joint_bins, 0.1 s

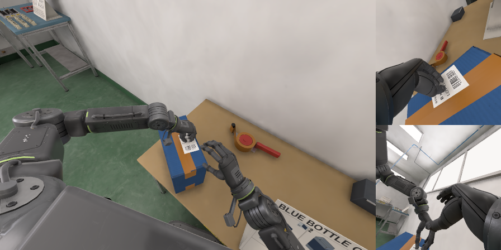R joints -10 31 -39 130 -37 9 68, 334 39 370, 39 85 -34, 34 21 92, 59, tips 12 3 104, 17 75 106, 3 75 105, -10 76 102, -23 76 91. L joints 52 56 -77 117 58 -45 10, 449 130 246, 1 -1 -100, -61 79 -2, 8, tips 12 -29 105, 17 -50 106, 3 -50 105, -10 -50 102, -23 -52 92. Torso joints 864. Base. Head 18 52. Camera 125 24 787, 58 19 -79, 31 -95 0

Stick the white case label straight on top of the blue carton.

128 128 128 128 128 128 128 187 128 128 128 128 128 128 128 128 128 128 128 128 128 128 128 126 127 127 128 124 129 130 27 128 128 128 128 128 128 128 128 128 128 128 128 128 128 128 128 128 128 128 128 128
